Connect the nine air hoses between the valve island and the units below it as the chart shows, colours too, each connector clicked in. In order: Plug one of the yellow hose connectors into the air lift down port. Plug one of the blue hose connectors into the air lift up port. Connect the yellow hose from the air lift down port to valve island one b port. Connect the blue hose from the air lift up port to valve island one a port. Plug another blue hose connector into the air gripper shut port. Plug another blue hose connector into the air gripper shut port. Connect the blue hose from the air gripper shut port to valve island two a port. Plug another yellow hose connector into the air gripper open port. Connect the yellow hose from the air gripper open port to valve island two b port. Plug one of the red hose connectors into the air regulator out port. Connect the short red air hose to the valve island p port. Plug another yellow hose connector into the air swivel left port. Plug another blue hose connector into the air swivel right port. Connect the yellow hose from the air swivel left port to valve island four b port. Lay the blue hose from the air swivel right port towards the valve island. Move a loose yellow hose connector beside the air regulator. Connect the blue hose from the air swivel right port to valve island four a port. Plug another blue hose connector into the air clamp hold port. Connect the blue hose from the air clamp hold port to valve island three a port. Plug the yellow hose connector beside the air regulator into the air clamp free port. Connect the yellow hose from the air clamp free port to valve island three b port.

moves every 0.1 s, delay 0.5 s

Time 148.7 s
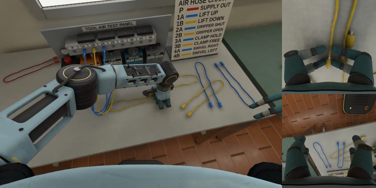C559 R612607296500600498400500499112t519434631i519566631m481566631r481434631e625561222 L523657332499600499472501596008t519511609i519487609m481487609r481512607e460575299 E500560

L498508499t500496497i500508495m500508496r500494499
L498504499t500492493i500513490m500514491r500489494
L498500499t500491493i500514489m500514490r500488493
L498493500r500489494
L498485500
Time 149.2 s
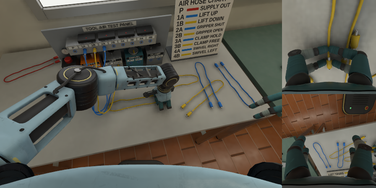C559 R612607297500600498400500499112t519434631i519566631m481566631r481434631e625561223 L524657332499600500472500596000t519506609i519492609m481487608r481514606e460576300 E500560

L498475500
L499469499
L499469498r500489493
L499474499
L498482500m500513490
